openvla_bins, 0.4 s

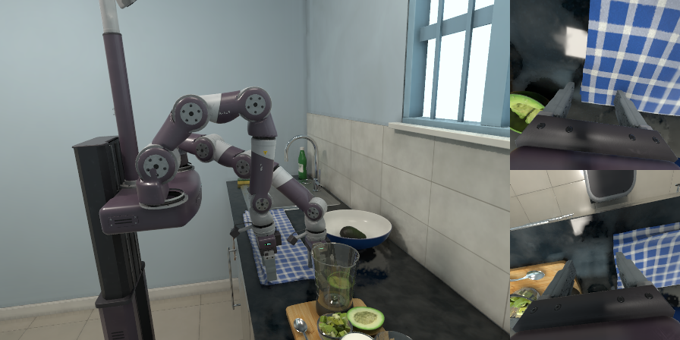R 43 302 961, 13 96 25, -14 -23 96, 75. L 209 344 1073, 5 97 24, -14 -23 96, 74. Camera 1513, -6 -97 -24

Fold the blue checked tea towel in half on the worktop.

128 128 128 128 128 128 203 122 129 128 128 128 128 201
